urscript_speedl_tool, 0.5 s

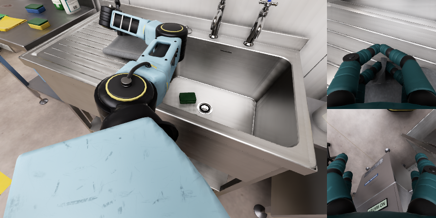R 427 268 -177, 0 100 0, -34 0 94, 112, tips 19 -66 131, 19 66 131, -19 66 131, -19 -66 131. L -194 359 800, 7 53 85, 100 0 -9, 0, tips 19 3 132, 19 -7 133, -19 -5 132, -19 13 131. Camera 1301, 0 80 59, 100 0 0

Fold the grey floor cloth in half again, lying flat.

speedl(in_tool([0.000, 0.000, 0.000, 0.00, 0.00, 0.00]), a=5) # right
rq_move(0) # right
set_thumb([0.000, 0.000, 0.000]) # right
set_index([0.000, 0.000, 0.000]) # right
set_middle([0.000, 0.000, 0.000]) # right
set_ring([0.000, 0.000, 0.000]) # right
speedl(in_tool([0.012, 0.010, 0.027, 0.00, -0.17, 0.01]), a=5) # left
rq_move(255) # left
set_thumb([0.000, 0.000, 0.000]) # left
set_index([0.000, 0.000, 0.000]) # left
set_middle([0.000, 0.000, 0.000]) # left
set_ring([0.000, 0.000, 0.000]) # left
